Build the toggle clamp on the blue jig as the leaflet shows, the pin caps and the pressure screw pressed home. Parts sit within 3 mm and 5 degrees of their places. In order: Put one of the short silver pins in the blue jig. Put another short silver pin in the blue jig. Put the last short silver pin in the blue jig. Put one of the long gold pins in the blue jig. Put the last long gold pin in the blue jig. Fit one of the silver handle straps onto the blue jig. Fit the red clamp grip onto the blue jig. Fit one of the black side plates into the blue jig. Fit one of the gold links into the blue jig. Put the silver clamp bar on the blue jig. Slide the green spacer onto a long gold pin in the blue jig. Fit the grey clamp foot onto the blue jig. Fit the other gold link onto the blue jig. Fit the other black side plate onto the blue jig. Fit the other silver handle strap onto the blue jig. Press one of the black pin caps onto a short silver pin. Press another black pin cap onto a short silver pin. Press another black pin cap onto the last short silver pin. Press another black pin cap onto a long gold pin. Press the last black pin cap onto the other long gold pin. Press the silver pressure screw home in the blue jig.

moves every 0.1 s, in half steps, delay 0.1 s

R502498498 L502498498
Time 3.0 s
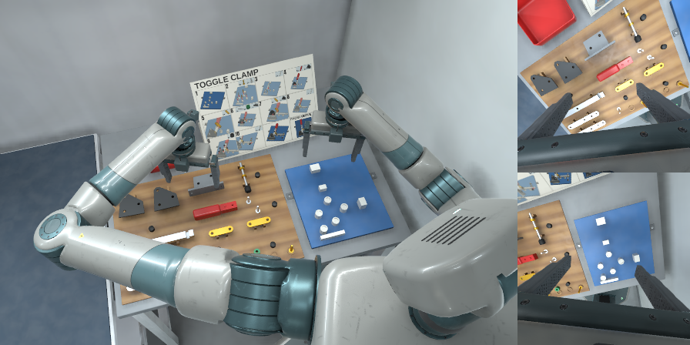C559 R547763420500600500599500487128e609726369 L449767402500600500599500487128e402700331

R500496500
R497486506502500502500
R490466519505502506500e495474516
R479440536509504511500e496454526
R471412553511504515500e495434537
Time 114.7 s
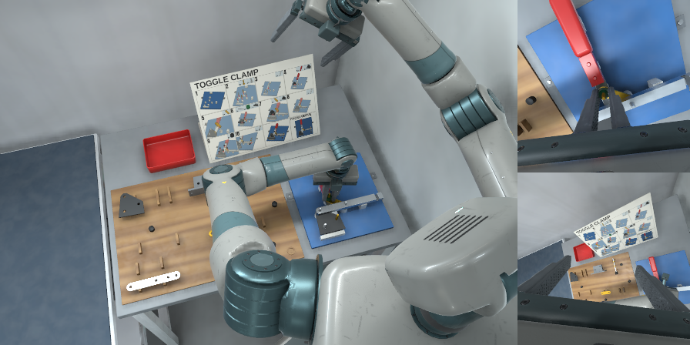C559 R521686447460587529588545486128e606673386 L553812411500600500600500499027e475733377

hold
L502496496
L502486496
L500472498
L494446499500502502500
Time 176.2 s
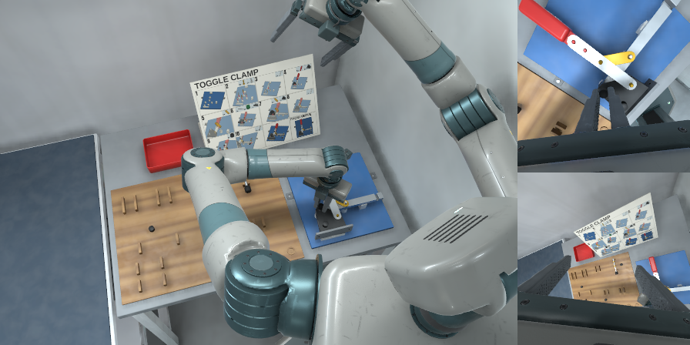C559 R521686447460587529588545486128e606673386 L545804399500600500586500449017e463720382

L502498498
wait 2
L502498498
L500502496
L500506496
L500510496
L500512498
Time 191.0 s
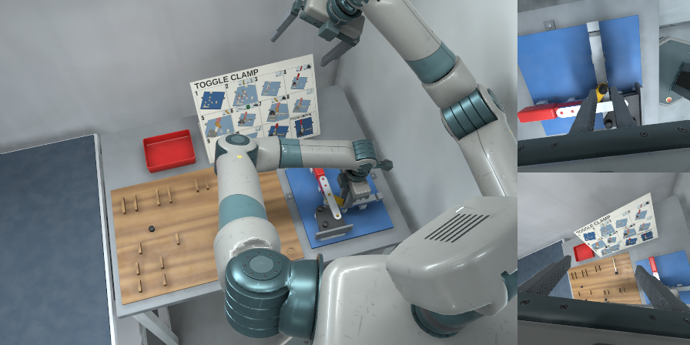C559 R521686447460587529588545486128e606673386 L564803404500600500525500403032e482717389

L375478453
L365490448
L363498446e369480456
L361502446
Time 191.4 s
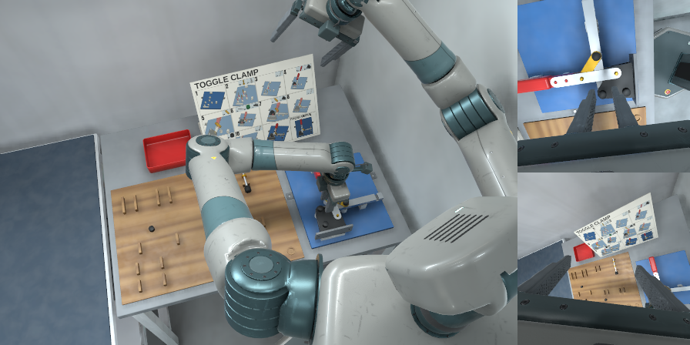C559 R521686447460587529588545486128e606673386 L543798397500600501525501403032e458713384

L361502446
L361502446
L361502446
L361502446
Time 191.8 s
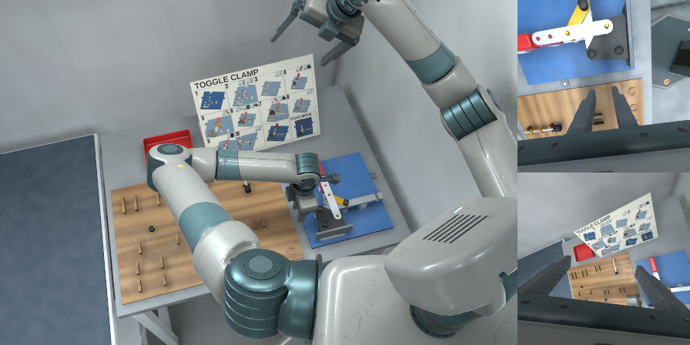C559 R521686447460587529588545486128e606673386 L524799390500600501525501403032e443710377

L361502446
L361502446
L361502446e397446407
L361502446
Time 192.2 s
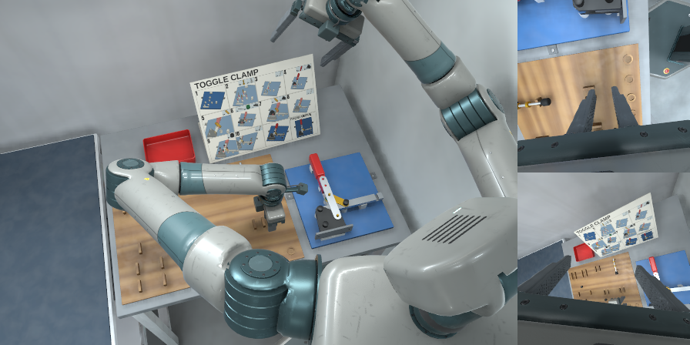C559 R521686447460587529588545486128e606673386 L502800383500600500525500403032e424705363

L363504448
L363506446
L373516451
L388528458
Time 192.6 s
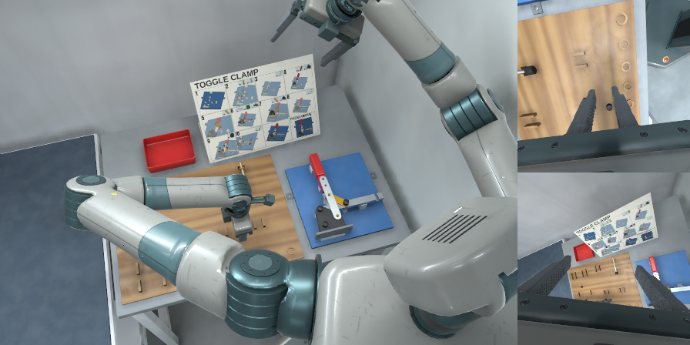C559 R521686447460587529588545486128e606673386 L480801375500600500525500403032e409696348

L419536469
L454540480
L481530490
hold
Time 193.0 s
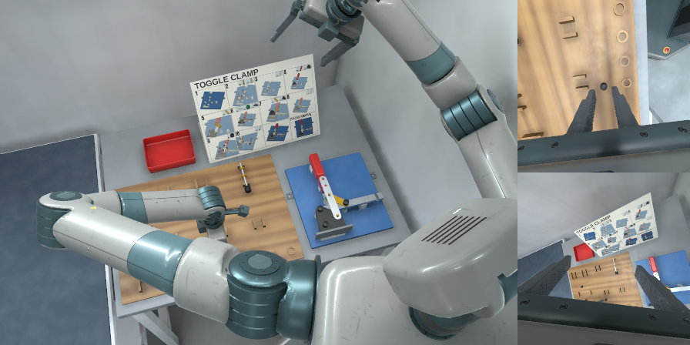C559 R521686447460587529588545486128e607673386 L465806370500600500525500403032e402692337

L500506498
hold
hold
hold
